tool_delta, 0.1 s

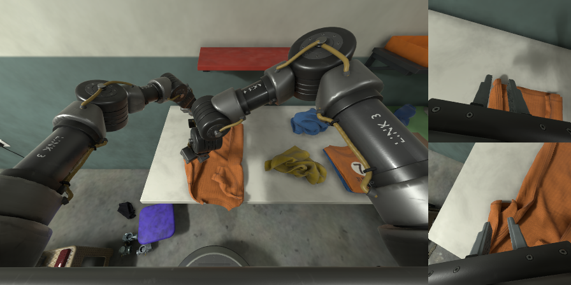R -82 491 362, -29 88 38, 79 0 61, 30. L -78 512 668, 24 80 56, 97 -20 -14, 29. Base. Head 0 49. Camera 1393, 0 75 66, 100 0 0

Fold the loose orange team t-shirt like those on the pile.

R526491530498505504500 L500500503500501500504 B500500500
